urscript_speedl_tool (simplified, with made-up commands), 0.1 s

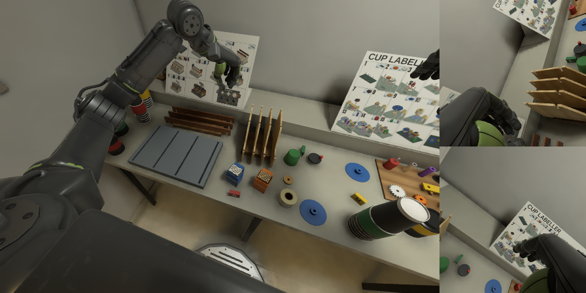R 382 174 267, 0 100 0, 34 0 94, 96, tips 15 -12 123, 21 106 124, 4 106 125, -13 107 122, -28 104 102. L 22 311 496, -1 100 9, -89 3 -46, 12, tips 16 -34 123, 21 -59 125, 4 -62 125, -12 -63 122, -28 -65 109. Base. Head 20 52. Camera 607, 0 79 61, 100 0 0

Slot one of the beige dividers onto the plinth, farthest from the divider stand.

right: speedl(in_tool([0.000, 0.000, 0.000, 0.00, 0.00, 0.00]), a=5)
right: rq_move(0)
right: set_thumb([0.000, 0.000, 0.000])
right: set_index([0.000, 0.000, 0.000])
right: set_middle([0.000, 0.000, 0.000])
right: set_ring([0.000, 0.000, 0.000])
right: set_little([0.000, 0.000, 0.000])
left: speedl(in_tool([0.036, -0.082, 0.060, 0.05, -0.06, 0.59]), a=5)
left: rq_move(211)
left: set_thumb([0.000, 0.000, 0.000])
left: set_index([0.000, 0.000, 0.000])
left: set_middle([0.000, 0.000, 0.000])
left: set_ring([0.000, 0.000, 0.000])
left: set_little([0.000, 0.000, 0.000])
set_base([0.000, 0.000, 0.00])
set_head([0.00, 0.00])
